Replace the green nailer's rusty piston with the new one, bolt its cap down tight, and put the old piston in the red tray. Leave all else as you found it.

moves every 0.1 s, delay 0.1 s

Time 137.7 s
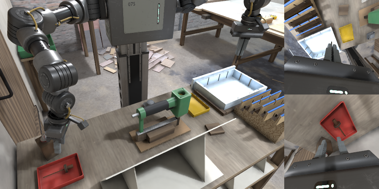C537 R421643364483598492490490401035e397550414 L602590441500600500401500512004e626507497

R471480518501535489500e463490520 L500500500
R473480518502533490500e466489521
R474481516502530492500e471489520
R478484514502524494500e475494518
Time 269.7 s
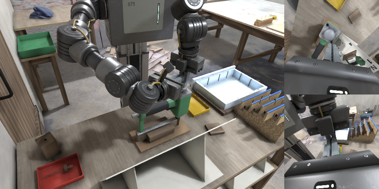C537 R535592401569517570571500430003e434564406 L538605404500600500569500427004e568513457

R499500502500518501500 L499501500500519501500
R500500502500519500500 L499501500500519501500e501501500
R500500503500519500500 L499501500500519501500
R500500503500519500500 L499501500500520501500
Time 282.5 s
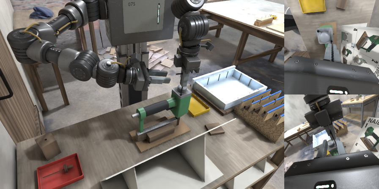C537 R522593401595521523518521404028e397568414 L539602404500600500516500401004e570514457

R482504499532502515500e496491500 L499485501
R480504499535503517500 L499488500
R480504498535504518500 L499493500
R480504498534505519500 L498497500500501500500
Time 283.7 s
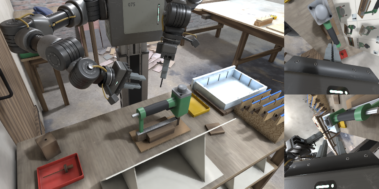C537 R497598399576546547446584506028e396558414 L514596406480595475472470409004e574509461

R481504498528511526500 L444496505477527505500
R480503498527512527500 L451496505480523504500
R480504498525513527500 L461497505484518503500
R479504498524513528500 L475498503490511501500
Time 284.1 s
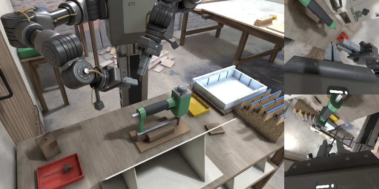C537 R489599398566552553425550544028e401553412 L494594408464584459448446434004e571510460

R479504498523513527500 L485499502494506501500
R481504499519511524500
R483503498515509520500e514480498 L498500501
R487502498510505513500e509481499
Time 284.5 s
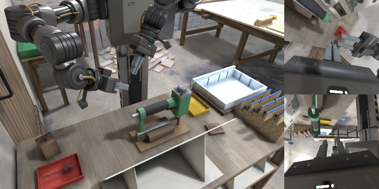C537 R481600397557557559425508565028e406546411 L490594409461581457445442440004e569510459

R490501499505503507500e504488501
R495501500502501503500
hold
hold
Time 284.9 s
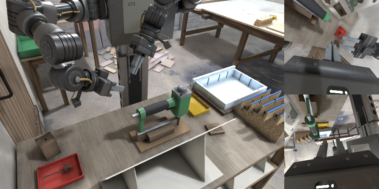C537 R478601397555558560426500568028e407543411 L490594409461581457445442440004e569510459

hold
R500500501
hold
hold
hold
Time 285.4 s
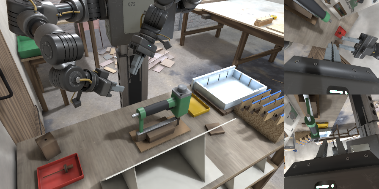C537 R478601397555558560426500567028e407543411 L490594409461581457445442440004e569510459

hold
B500500506
B500500517
B500500530
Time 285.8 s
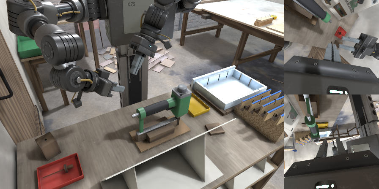C537 R481601396554558561425500566028e410543410 L492594409462581456446442439004e571510461

R503499500 L503500500 B500500541
B500500551
B500500560
R501500501 L501499501 B500500568
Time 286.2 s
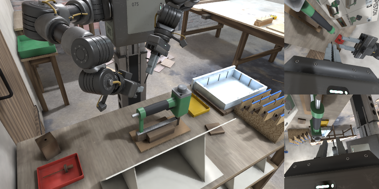C537 R502601396544558569416500554028e430543399 L511594410469581451456442431004e581510473

R501500501 L501499501 B500500574
B500500576
B500500579
B500500579
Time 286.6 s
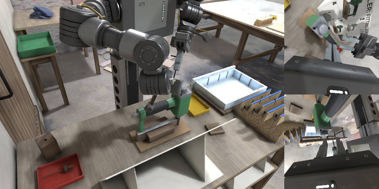C537 R534601402527558577406500534028e463543388 L540594418481581445473442423004e594510495

B500500575
B500500570
B500500565
B500500557
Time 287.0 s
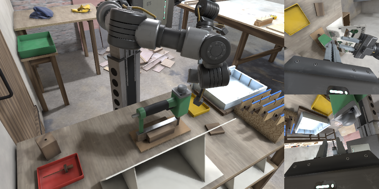C537 R562601414510558581401500513028e495543386 L564594431493581442490442419004e600510518

L499500500 B500500548
B500500537
R498500499 B500500525
L498500499 B500500513
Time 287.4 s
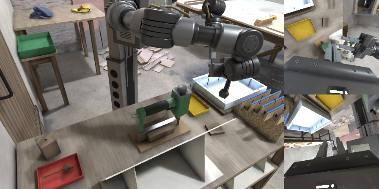C537 R575601423501558581400500501028e513543387 L576594440499581442499442419004e602510530

R498500498 L498500498
hold
hold
hold
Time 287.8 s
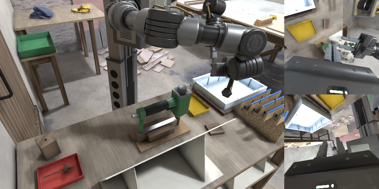C537 R576601423500558582400500500028e513543387 L576594440500581442500442419004e602510531

R500499501
hold
hold
hold
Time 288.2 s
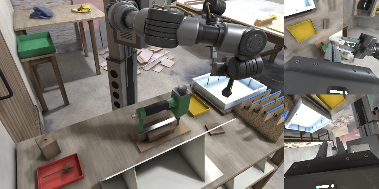C537 R576601423501558581400500501028e513543387 L576594440500581442500442419004e602510531

hold
hold
R500502500 L500504501
R500505500 L500510501
R501507500 L501518500
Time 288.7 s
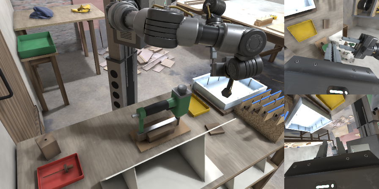C537 R575602423501558581400500501028e513544387 L576596441500581442500442419004e602511530

R502507501 L502523498
R502506501 L502526499
R501505501 L501525500
L500520501
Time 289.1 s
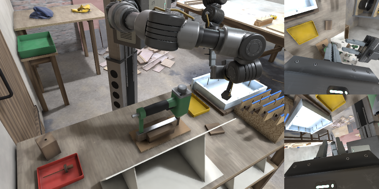C537 R576604423500558582400500501028e514545387 L577606440500581442500442419004e604518527

R500501500 L500513501
L500506500
hold
hold
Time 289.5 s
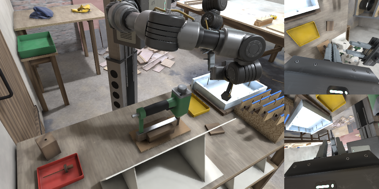C537 R576605423501558582400500501028e514546387 L577610440500581442500442419004e605521526

hold
R500502505
R501506510
R500512517
R500516522
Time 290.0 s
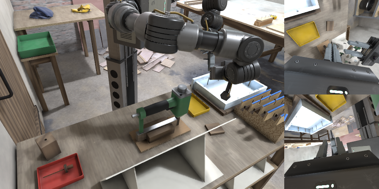C537 R576607427500558581400500500028e513549386 L577610440500581442500442419004e605521526

R500517524
R500516523
R500513519
R500510514
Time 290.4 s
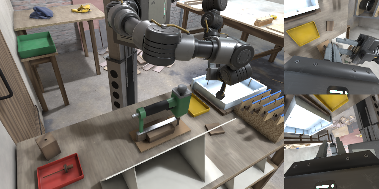C537 R576614436500558581400500500028e512557385 L577609440500581442500442419004e605521526

R499506509
R499503506500500500500
hold
L500500501
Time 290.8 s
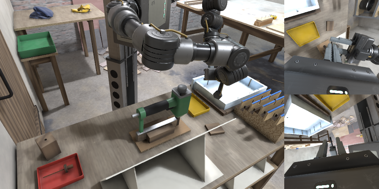C537 R576615439500558581400500500028e512559385 L577609440500581442500442419004e605521526

hold
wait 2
R500500500500500500472
hold
hold
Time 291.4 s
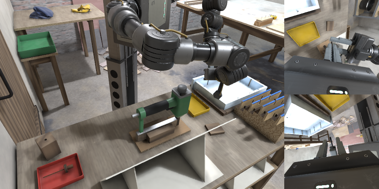C537 R576615439500558581400500500028e512559385 L577610440500581442500442419004e605521526

hold
hold
hold
hold
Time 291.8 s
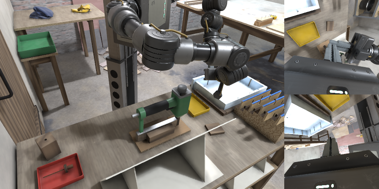C537 R576615439500558581400500501003e512559385 L577610440500581442500442419004e605521526

hold
L500500500500500500537
hold
hold
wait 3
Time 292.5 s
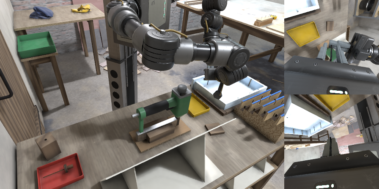C537 R576615439500558581400500500003e512559385 L577610440500581442500442419041e605521526

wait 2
L500498502
L500494504
L500488508
L500481512
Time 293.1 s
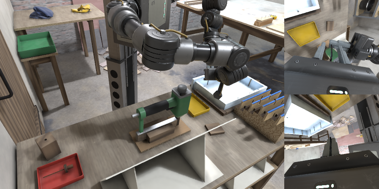C537 R576615439500558581400500500003e512559385 L577608441500581442500442419041e605519528

R500501500499500500500 L500474517
R500502498498500500500 L501468521
R502506492495499499500 L500468522
R504513484490498498500 L499473520e497476521
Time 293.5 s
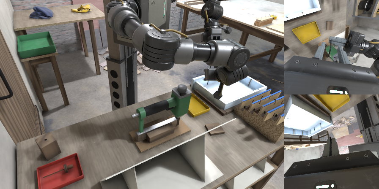C537 R576616438500559581400500500003e512558385 L577599447500581442500442419041e606512534

R508523473483498498500 L499480514
R511532461476497497500 L499488508
R513537451470496497500 L500494504
R514540446467494497500
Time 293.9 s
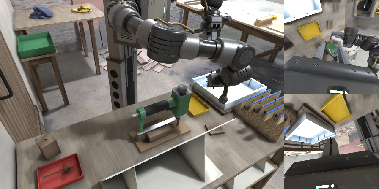C537 R580626426500578563400503496003e520552389 L577590453500581442500442419041e605504541

R514541445466494497500
R514540444466494497500
R512535448470495498500
R510530457475496499500
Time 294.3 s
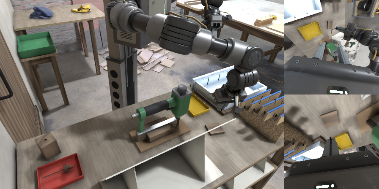C537 R585642404499597523401503486003e529551395 L577590454500581442500442419041e605504542

R509524468482497499500
R506516480489498499500
R503508489494499499500
R501503496
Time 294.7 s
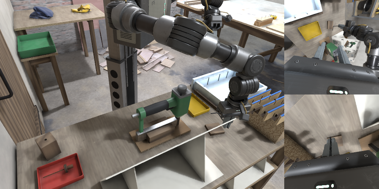C537 R588651392500600501402500482003e533554398 L577590454500581442500442419041e605504542

hold
hold
hold
hold
R500505501e502500502
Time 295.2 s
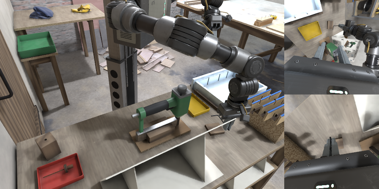C537 R588651391500600500402500482003e533554398 L577590454500581442500442419041e605504542

R500511501
R501518501
R502523500
R501526501
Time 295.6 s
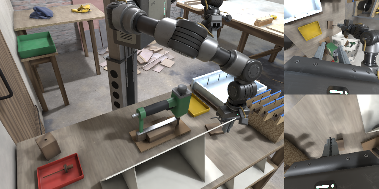C537 R589658392500600500402500482003e535558399 L577590454500581442500442419041e605505542

R501524501
R500518501
R499513501
R500507500
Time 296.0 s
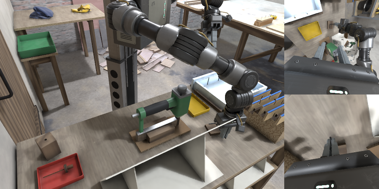C537 R589666392500600500402500482003e536564401 L577590454500581442500442419041e605505542

R500504500
hold
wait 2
R499500500500500500540
R499500500500500500540
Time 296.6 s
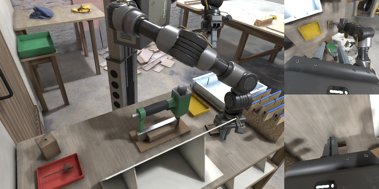C537 R589667392500600500402500482003e536565401 L577590454500581442500442419041e605505542

R500500500500500500540
R500500500500500500539
hold
hold
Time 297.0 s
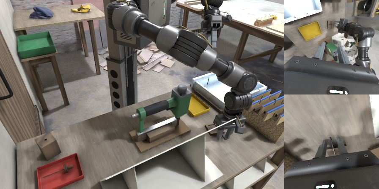C537 R589667392500600500402500482043e536565401 L577590454500581442500442419041e605505542

R500499500
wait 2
R500500500
R500499500
R500497501
R500492501
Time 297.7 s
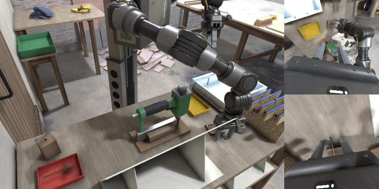C537 R589667392500600500402500482051e536564401 L577590454500581442500442419041e605505542

R500486500
R500479500
R499472501
R499465500
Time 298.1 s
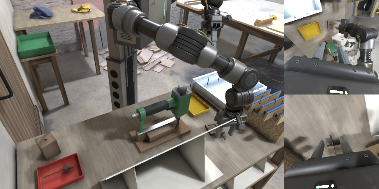C537 R589660392500600500402500482051e535559399 L577590454500581442500442419041e605505542

R500460500
R500455499500500501500
R500449500e496465501
R500446500e495463502
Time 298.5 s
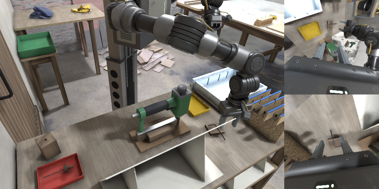C537 R589643391500600500402500482051e532547398 L577590454500581442500442419041e605505542

R501446499e495464504
R501451499
R500457500
R499468501
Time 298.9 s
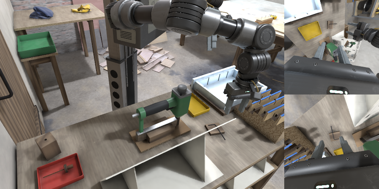C537 R589623391500600500402500482051e530534399 L577590454500581442500442419041e605504542

R500478501
R500488501
R500495500
hold
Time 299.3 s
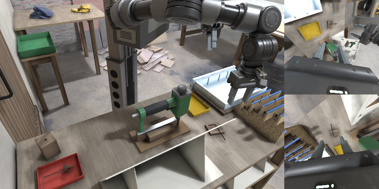C537 R589615392500600500402500482051e530531400 L577590454500581442500442419041e605504542

hold
hold
hold
hold
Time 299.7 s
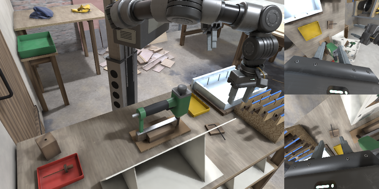C537 R589614391500600500402500482051e530531400 L577590454500581442500442419041e605504542

hold
hold
hold
hold
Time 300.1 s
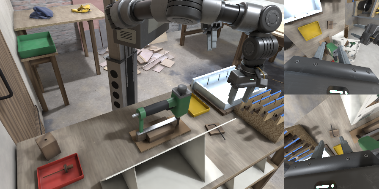C537 R589615391500600500402500482051e530531400 L577590454500581442500442419041e605504542

done
